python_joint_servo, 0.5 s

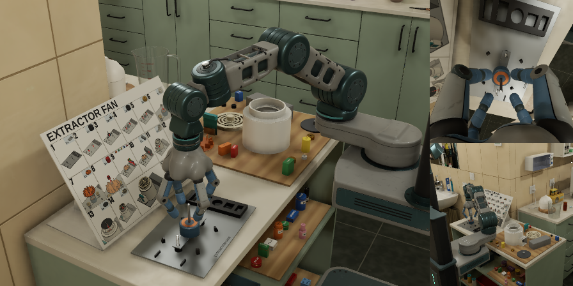R joints 5 -74 49 58 -1 73 -82, 399 464 93, 0 1 -100, -89 46 0, 55, tips 0 -37 157, 37 0 157, 0 38 157, -37 0 157. Torso joints 525. Base. Camera -175 1286 797, 46 -75 -47, -86 -51 -1
arm.servo_j([0.079, -1.297, 0.851, 1.010, -0.014, 1.274, -1.429])
arm.gripper.move(0.055)
arm.move_thumb(0.000, -0.037, 0.157)
arm.move_index(0.037, 0.000, 0.157)
arm.move_middle(0.000, 0.038, 0.157)
arm.move_ring(-0.037, 0.000, 0.157)
torso.move(0.525)
base.move(0.000, 0.000, 0.000)

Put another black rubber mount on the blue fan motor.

arm.servo_j([0.046, -1.258, 0.795, 0.986, -0.021, 1.357, -1.428])
arm.gripper.move(0.056)
arm.move_thumb(0.000, -0.036, 0.157)
